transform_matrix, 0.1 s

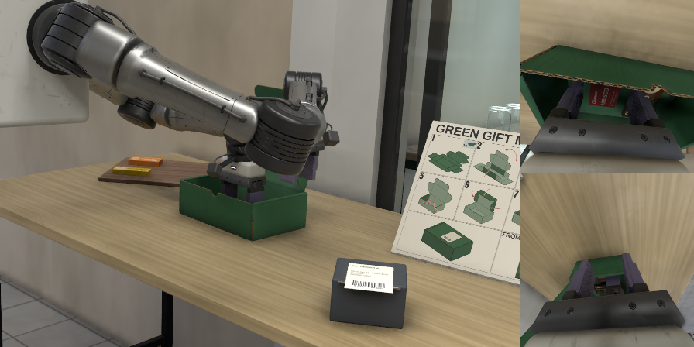R 487 -256 161, 0 0 -100, -98 -19 0, 46. L 461 -85 57, 0 -1 -100, -18 98 -1, 69. Base. Camera -422 -1491 532, 54 81 -24, 84 -54 4
right matrix: 0.188 -0.982 0.001 0.487 -0.982 -0.188 -0.002 -0.256 0.002 0.000 -1.000 0.161; gripper: 0.046
left matrix: -0.983 -0.185 -0.001 0.461 -0.185 0.983 -0.007 -0.085 0.002 -0.006 -1.000 0.057; gripper: 0.069
base: 0.000 0.000 0.000

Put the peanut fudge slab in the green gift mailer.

right matrix: 0.188 -0.982 0.001 0.488 -0.982 -0.188 -0.002 -0.256 0.002 -0.001 -1.000 0.162
left matrix: -0.984 -0.176 -0.001 0.457 -0.176 0.984 -0.006 -0.081 0.002 -0.006 -1.000 0.109
